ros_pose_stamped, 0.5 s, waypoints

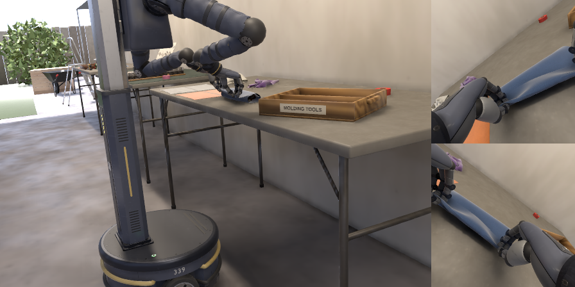R 370 -100 842, 21 6 -98, 98 -3 21, 0, tips 16 45 122, 21 56 125, 4 55 124, -12 52 121, -28 54 109. L 397 90 846, 21 -7 -98, -98 3 -21, 0, tips 17 -43 122, 21 -57 125, 4 -55 124, -12 -52 122, -28 -54 109. Base. Camera -418 -1678 1086, 39 89 -25, 91 -42 -8
right_pose: {position: {x: 0.3705, y: -0.0996, z: 0.8422}, orientation: {x: 0.710, y: 0.695, z: 0.097, w: 0.050}}
right_gripper: {position: 0.0000}
right_thumb: {thumb_x: 0.0155, thumb_y: 0.0445, thumb_z: 0.1218}
right_index: {index_x: 0.0208, index_y: 0.0564, index_z: 0.1252}
right_middle: {middle_x: 0.0041, middle_y: 0.0554, middle_z: 0.1240}
right_ring: {ring_x: -0.0122, ring_y: 0.0520, ring_z: 0.1213}
right_little: {little_x: -0.0278, little_y: 0.0536, little_z: 0.1094}
left_pose: {position: {x: 0.3970, y: 0.0896, z: 0.8459}, orientation: {x: -0.690, y: 0.715, z: -0.098, w: 0.050}}
left_gripper: {position: 0.0000}
left_thumb: {thumb_x: 0.0166, thumb_y: -0.0431, thumb_z: 0.1221}
left_index: {index_x: 0.0214, index_y: -0.0569, index_z: 0.1254}
left_middle: {middle_x: 0.0037, middle_y: -0.0548, middle_z: 0.1239}
left_ring: {ring_x: -0.0122, ring_y: -0.0520, ring_z: 0.1216}
left_little: {little_x: -0.0280, little_y: -0.0540, little_z: 0.1094}
base: {forward: 0.0000, left: 0.0000, turn_left: 0.000}

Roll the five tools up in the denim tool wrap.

right_pose: {position: {x: 0.3751, y: -0.1006, z: 0.8250}, orientation: {x: 0.710, y: 0.695, z: 0.097, w: 0.050}}
right_gripper: {position: 0.0004}
right_thumb: {thumb_x: 0.0168, thumb_y: 0.0538, thumb_z: 0.1181}
right_index: {index_x: 0.0205, index_y: 0.0485, index_z: 0.1223}
right_middle: {middle_x: 0.0043, middle_y: 0.0544, middle_z: 0.1237}
right_ring: {ring_x: -0.0122, ring_y: 0.0526, ring_z: 0.1213}
right_little: {little_x: -0.0276, little_y: 0.0543, little_z: 0.1094}
left_pose: {position: {x: 0.3988, y: 0.0890, z: 0.8296}, orientation: {x: -0.690, y: 0.715, z: -0.098, w: 0.050}}
left_thumb: {thumb_x: 0.0171, thumb_y: -0.0529, thumb_z: 0.1181}
left_index: {index_x: 0.0207, index_y: -0.0480, index_z: 0.1222}
left_middle: {middle_x: 0.0039, middle_y: -0.0528, middle_z: 0.1230}
left_ring: {ring_x: -0.0122, ring_y: -0.0526, ring_z: 0.1216}
left_little: {little_x: -0.0279, little_y: -0.0546, little_z: 0.1094}
